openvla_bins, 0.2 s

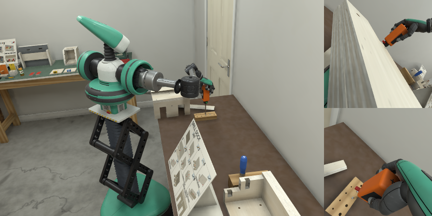R 289 -97 1743, 7 86 50, 96 -20 21, 36, tips 15 22 124, 24 74 125, 6 73 125, -10 43 56, -22 42 51. L 67 -51 1898, 10 50 -86, -99 13 -4, 13, tips 13 -30 124, 21 -57 125, 3 -58 125, -13 -57 122, -29 -55 109. Base. Camera 971, -8 -88 -48

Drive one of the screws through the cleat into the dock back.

129 129 128 128 128 128 57 128 128 128 128 128 128 128 128 128 128 128 128 128 128 128 128 128 128 128 128 128 0 128 128 128 128 128 128 128 128 128 128 128 128 128 128 128 128 128 128
